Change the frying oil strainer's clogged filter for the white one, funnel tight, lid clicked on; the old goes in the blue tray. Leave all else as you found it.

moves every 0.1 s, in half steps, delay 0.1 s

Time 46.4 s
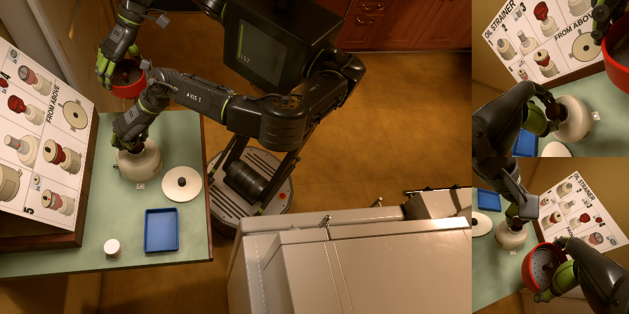C558 R437665417500600500437500422096t515491624i522614618m504612622r486607621l472607601e431620510 L446683374500600500590500544033t515478624i523430625m506431625r490460564l479460557e534619344

L522458461500490500500t501483496l500500498
R504496499 L534478429500484500500i499509498r500500497l500500498e538488478
L543494405500480500500e551494469
L549500392500476500500r500499497l500499498e556502466
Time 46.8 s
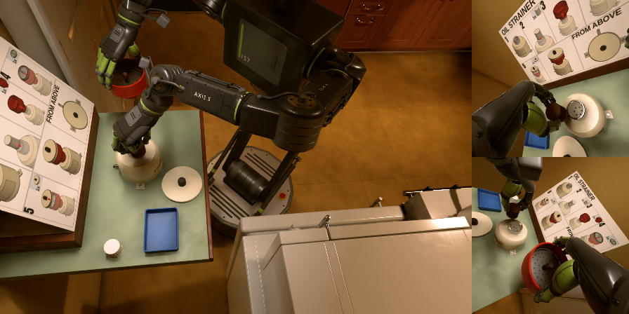C558 R437665417500600500437500422096t515491624i522613618m504612622r486607621l472607601e431620510 L452676360500600500585500553032t515479624i524431625m506432625r490460560l479460554e543615340

L552502387500474500500e558510465
Rt500520503i498490503r500498501 L552504389500474500500e555510470
L552508389500474500500r500499498l500499498e554512474
L551516393500476500500e546516478
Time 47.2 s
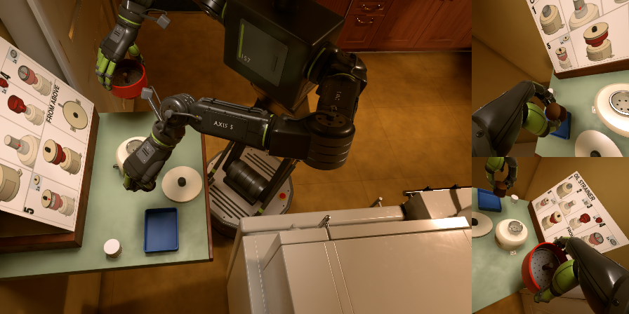C558 R437665417500600500437500422096t515491624i522613618m504612622r486607621l472607601e431620510 L463678336500600500573500568032t515479624i524431625m506432625r490459558l478459552e556617333

L541540414500480500500e531528481
L528564441500486500500r500499499e513536485
L516582470e498540490
L506582489498498500500
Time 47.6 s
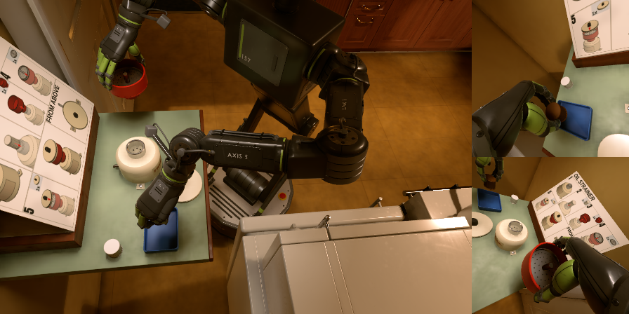C558 R437665417500600500437500422096t515491624i521613618m504612622r486607621l472607601e431620510 L469688322500600501565499576032t515479624i524431626m506432625r490458556l478458551e560622330

L502564500
L503540504
L505518503
L504504501
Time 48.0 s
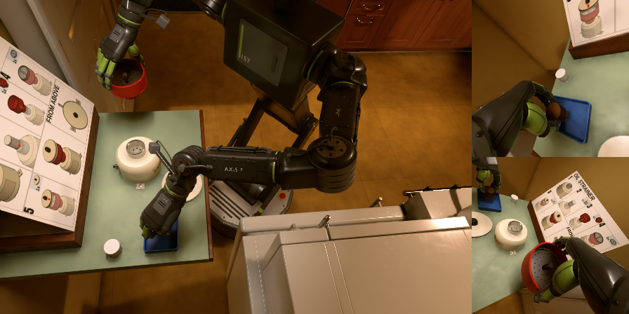C558 R437665417500600500437500422096t515491624i521613618m504612622r486607621l472607601e431620510 L469701322500600500565500576032t515479624i524431626m506432625r490458556l478458551e559629329

hold
hold
L502516500502500500500
L502534500504500501500
L504536499
